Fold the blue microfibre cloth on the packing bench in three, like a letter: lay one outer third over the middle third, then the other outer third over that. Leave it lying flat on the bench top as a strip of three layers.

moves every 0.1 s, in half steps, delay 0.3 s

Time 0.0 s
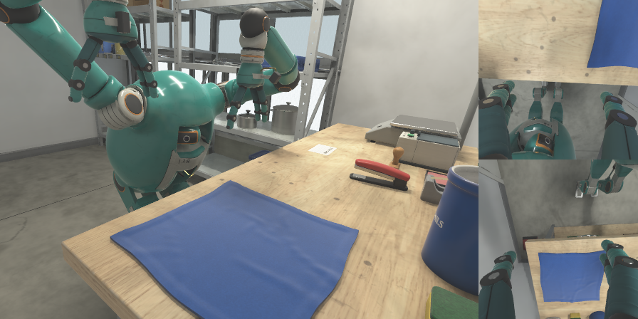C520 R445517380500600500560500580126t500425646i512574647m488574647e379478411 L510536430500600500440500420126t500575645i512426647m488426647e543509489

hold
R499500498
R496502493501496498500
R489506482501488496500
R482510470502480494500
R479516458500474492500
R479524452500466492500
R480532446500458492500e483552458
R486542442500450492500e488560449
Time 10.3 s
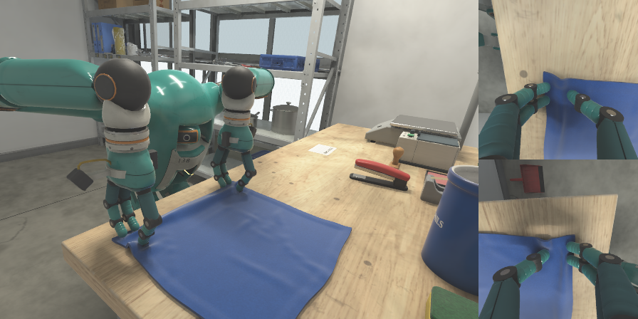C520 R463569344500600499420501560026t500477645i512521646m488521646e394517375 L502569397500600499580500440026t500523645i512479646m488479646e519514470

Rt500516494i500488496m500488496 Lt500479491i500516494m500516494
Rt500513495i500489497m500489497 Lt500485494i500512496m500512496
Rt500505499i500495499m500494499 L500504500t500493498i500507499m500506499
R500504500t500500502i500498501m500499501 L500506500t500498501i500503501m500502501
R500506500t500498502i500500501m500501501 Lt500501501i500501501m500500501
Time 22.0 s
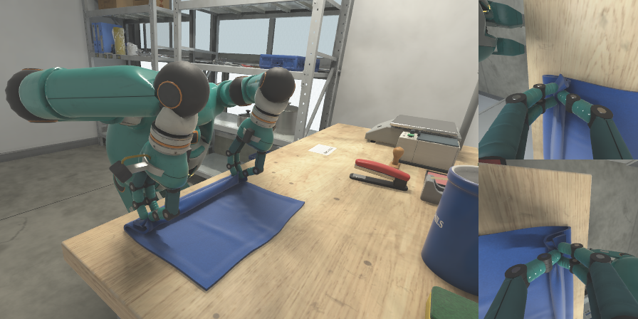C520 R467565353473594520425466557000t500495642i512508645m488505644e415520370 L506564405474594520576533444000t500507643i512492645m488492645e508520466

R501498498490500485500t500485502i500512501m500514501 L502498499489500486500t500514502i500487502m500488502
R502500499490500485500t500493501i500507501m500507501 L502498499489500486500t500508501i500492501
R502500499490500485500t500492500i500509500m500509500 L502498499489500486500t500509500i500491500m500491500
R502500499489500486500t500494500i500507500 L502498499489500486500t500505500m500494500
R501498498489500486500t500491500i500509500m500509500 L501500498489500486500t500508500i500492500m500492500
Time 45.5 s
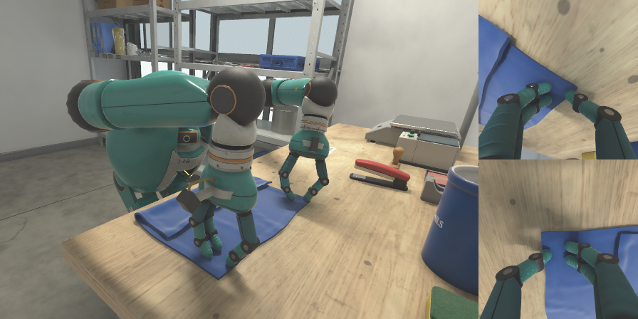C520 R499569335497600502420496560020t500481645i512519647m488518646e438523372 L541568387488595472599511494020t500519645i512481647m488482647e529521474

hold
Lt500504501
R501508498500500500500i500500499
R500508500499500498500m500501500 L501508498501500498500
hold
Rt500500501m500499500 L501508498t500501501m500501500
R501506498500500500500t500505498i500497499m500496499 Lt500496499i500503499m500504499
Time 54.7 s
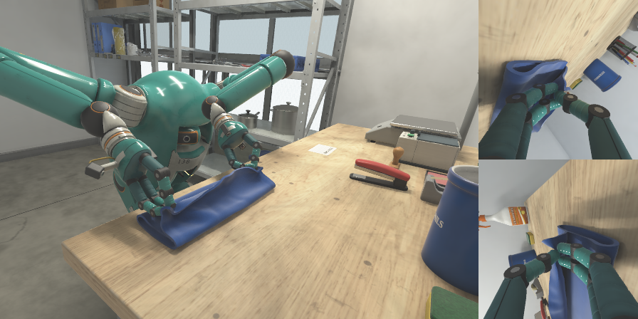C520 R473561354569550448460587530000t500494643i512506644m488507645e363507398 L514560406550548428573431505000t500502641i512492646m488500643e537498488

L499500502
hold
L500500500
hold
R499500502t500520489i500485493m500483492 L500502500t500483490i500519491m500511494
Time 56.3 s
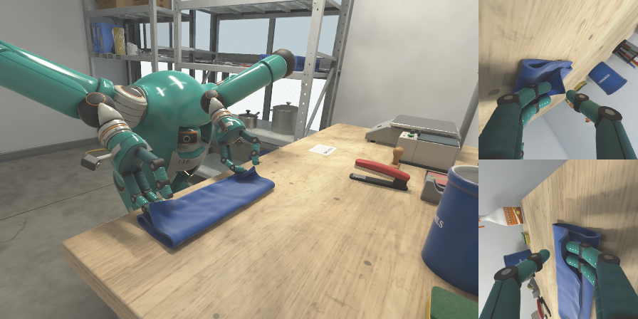C520 R469560358566556450455583534026t500478646i512521647m488521647e361503403 L511560408546555430577436501023t500521645i512480647m488481646e538497490

R479480515512498516500t500495500i500506500m500505500 L479480515514500517500t500506500i500494500m500494500
R481478515512500516500 L479478515514500517500t500504500
R481478513514500517500t500494500i500506500m500506500 L481476513512500516500t500506500i500494500m500494500
R484474512515500519500t500494500i500506500m500507500 L484474512513500519500t500506500i500494500m500494500e504486516
R489478509512500516500t500495500 L489476509512500516500m500495500
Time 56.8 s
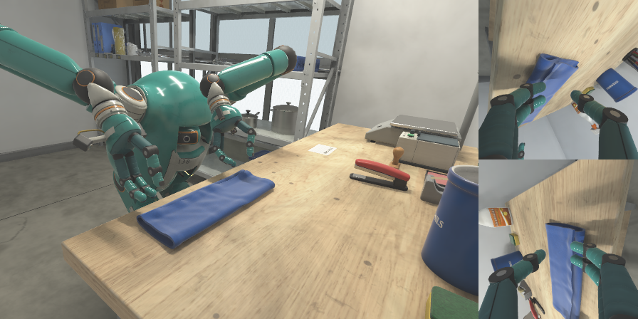C520 R464555362557570457444572542039t500471646i512527647m488527647e361496410 L505555412538568437585448495039t500529646i512473647m488473647e540494493

R494488507 L495486503
hold
hold
hold
hold
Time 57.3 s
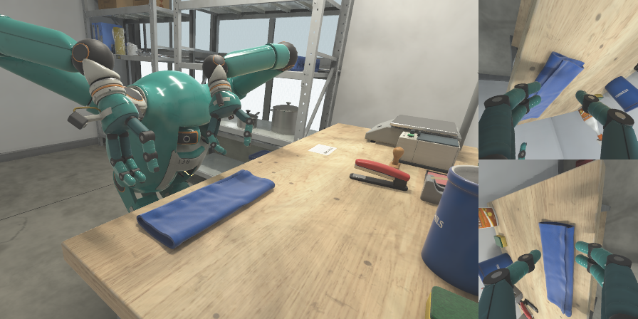C520 R460550365547581464436559548053t500464646i512534647m488535647e361496410 L501550415528578444591460490053t500536646i512466647m488465647e541492497

R501490498503500503500t500497500i500503500m500502500 L500492500503500503500t500503500i500497500m500497500
R501480498507500506500t500496500i500504500m500503500 L500480500504500507500t500504500i500496500m500496500
R502472499505500510500t500488500i500512500m500511500 L502470501505500510500t500511500i500488500m500489500
R502466501507500511500t500497500i500503500m500503500 L499466502507500511500t500503500i500496500m500496500
R500462500509500511500t500491500i500509500m500509500e518510468 L500462500509500511500t500509500i500490500m500490500
R501460498509500513500t500496499i500504499m500505499 L500460500511500512500t500504500i500496500m500496500
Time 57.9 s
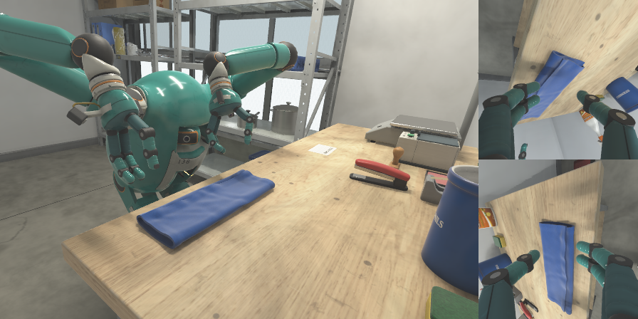C520 R460548365546582466434557550058t500462646i512537647m488537647e362496408 L501548415526579445592462489058t500538646i512463647m488463647e541491497

R501460498509500513500t500488499i500513499m500513499 L500460500511500514500t500512500i500488500m500488500
R500460500511500514500t500496500i500504500m500504500 L500460500509500513500t500504500i500496500m500496500
R499460502509500513500t500490500i500510500m500510500 L502462501509500513500t500510500i500490500m500490500
R500466500509500511500t500498500i500502500m500502500 L501466498507500511500t500503500i500497500m500497500
R500472500507500511500t500490500i500510500m500510500 L501470498506500508500t500511500i500489500m500489500
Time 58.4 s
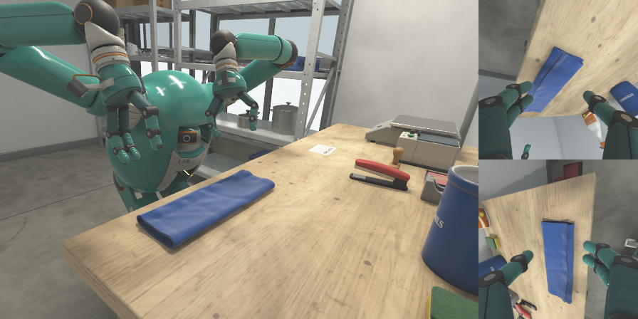C520 R460538365536589473429545554080t500451645i512548647m488548647e367498400 L501538416517586452596474486080t500549646i512452647m488452647e541489499

R500478500506500508500t500484500i500516500m500516500 L498476499506500508500t500516500i500484500m500484500
R500486500t500482500i500518500m500518500 L499486502t500519499i500487500m500486500
Rm500513499 Li500488499m500488499
Rt500494500
Rt500498500i500502500 Lt500501500
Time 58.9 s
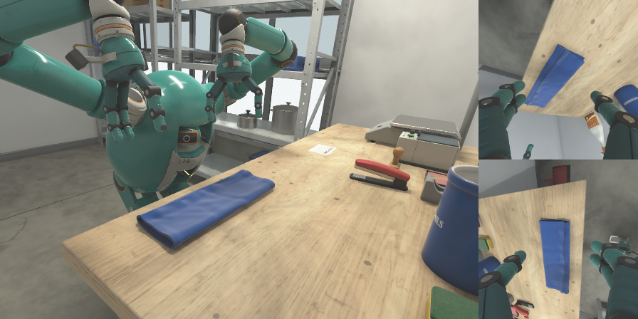C520 R459529366527594480425534557107t500437646i512561647m488561647e375501391 L501529416508591459598484485108t500563646i512438648m488438647e540488499

hold
hold
hold
hold
hold
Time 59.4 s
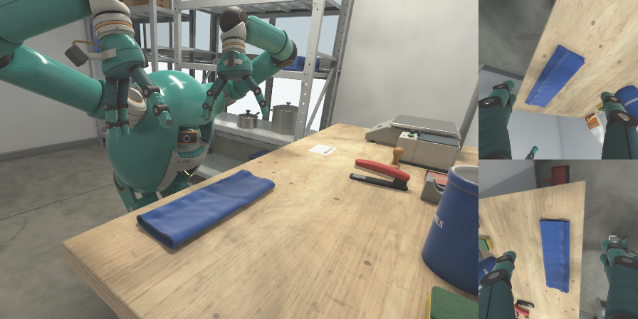C520 R459529366527594480425533557126t500425646i512574647m488574646e376502390 L501529416508591459598485485126t500576645i512426647m488426646e540488499

hold
hold
hold
hold
hold
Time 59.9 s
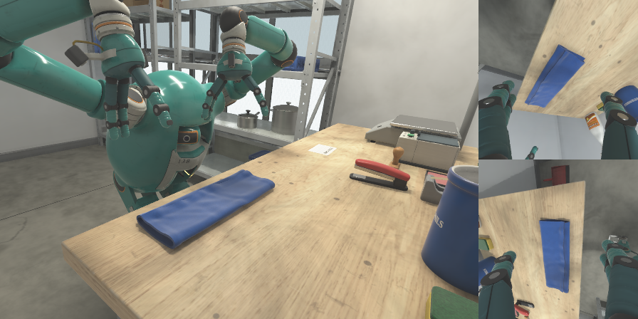C520 R459529366527594480425533557126t500424646i512575647m488574646e376502390 L501529416508591459598485485126t500576645i512425647m488426646e540488499

hold
hold
hold
hold
hold
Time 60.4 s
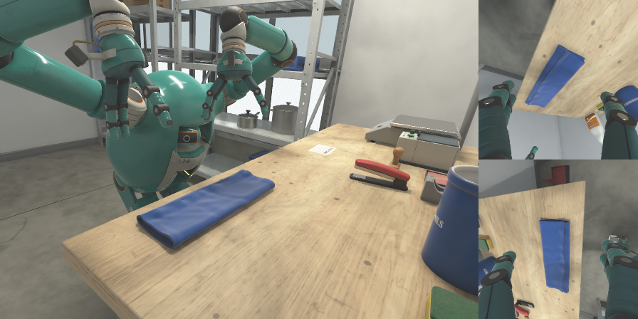C520 R459529366527594480425533557126t500424646i512575647m488574646e376502390 L501529416508591459598485485126t500576645i512425647m488426646e540488499

done
